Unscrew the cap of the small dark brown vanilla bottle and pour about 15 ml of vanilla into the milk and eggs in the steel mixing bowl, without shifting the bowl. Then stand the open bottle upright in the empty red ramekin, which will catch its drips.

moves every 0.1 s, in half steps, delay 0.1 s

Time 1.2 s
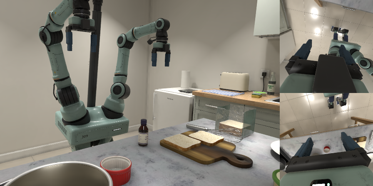C509 R439495473500600500578500562094e390474514 L531510554500600500422500438094e476473599

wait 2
R506502499500500498500
R517508498499500496500
R530514495500502492500
R543518494501502488500
R557522493502502484500
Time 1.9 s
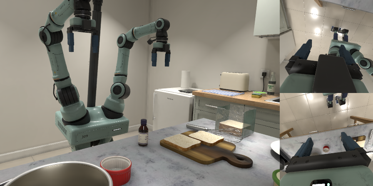C509 R443496472503600500579498562094e390474513 L531510554500600500422500438094e476473599

R569526496503504480500
R581530496503506478500
R592532501504508472500
R604534504507508469500
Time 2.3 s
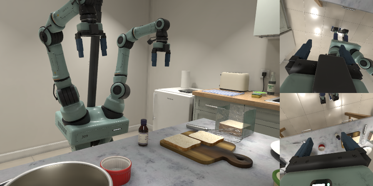C509 R453500471513599501579489560094e391475511 L531510554500600500422500438094e476473599

R613534510510512465500
R620534516515514462500
R624532521520518459500
R627528526524522458500
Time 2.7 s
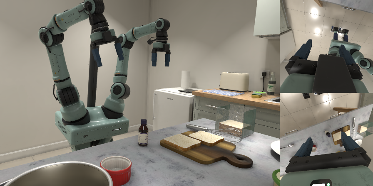C509 R473506473533594505579469553094e393476507 L531510554500600500422500438094e476473599

R629524530530526458500
R628518532537530457500
R626514534541534456500
R618508530545540455500
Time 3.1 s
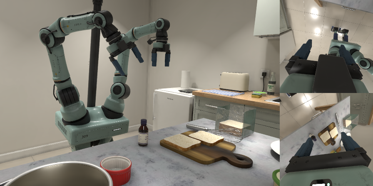C509 R496511478557581514574442533094e396477502 L531510554500600500422500438094e476473599

R611506528551544459500e511512472
R600502519555546459500e510514467
R588502510558548462500e509516463
R577502504562552465500e510516467
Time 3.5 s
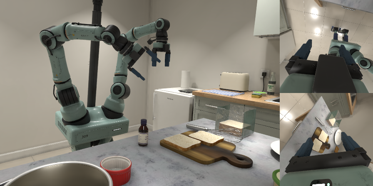C509 R516513483579559518560421494094e399479496 L531510554500600500422500438094e476473599

R563506494563554469500e510516467
R551514485564556472500
R537520476563558476500
R522530468563558478500
